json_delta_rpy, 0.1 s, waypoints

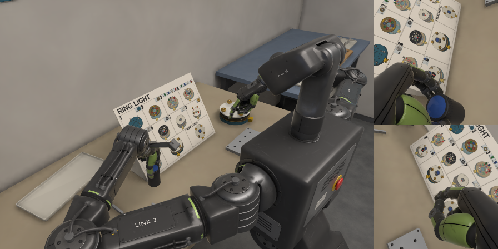R 328 -232 1039, -2 -2 -100, 71 71 -3, 0, tips 33 78 94, 28 110 122, 5 40 64, -10 38 59, -22 38 55. L 387 176 986, 1 1 -100, -67 74 0, 35, tips 15 -20 124, 24 -70 126, 6 -70 125, -10 -43 55, -22 -41 51. Base. Camera -202 556 1614, 62 -56 -55, -68 -73 -2

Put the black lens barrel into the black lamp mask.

{"right": {"position": {"x": 5.3, "y": 8.7, "z": 0.0}, "rotation": {"roll": -0.1, "pitch": -0.1, "yaw": -0.3}, "thumb": {"thumb_x": -0.4, "thumb_y": -0.3, "thumb_z": 0.7}, "index": {"index_x": 0.0, "index_y": 0.1, "index_z": -0.1}, "ring": {"ring_x": 0.0, "ring_y": 0.3, "ring_z": 0.7}, "little": {"little_x": 0.2, "little_y": 0.0, "little_z": -0.1}}, "left": {"position": {"x": 5.3, "y": 8.7, "z": -4.0}, "rotation": {"roll": -0.4, "pitch": 0.3, "yaw": 0.3}, "grip": 0.22, "thumb": {"thumb_x": 1.7, "thumb_y": -14.0, "thumb_z": -2.9}, "index": {"index_x": -1.0, "index_y": 7.2, "index_z": -1.1}, "middle": {"middle_x": 0.6, "middle_y": 6.3, "middle_z": -2.0}, "ring": {"ring_x": 0.2, "ring_y": 0.5, "ring_z": 0.1}, "little": {"little_x": 0.8, "little_y": 0.9, "little_z": 1.6}}, "base": {"forward": -2.7, "left": -10.8, "turn_left": -0.3}}
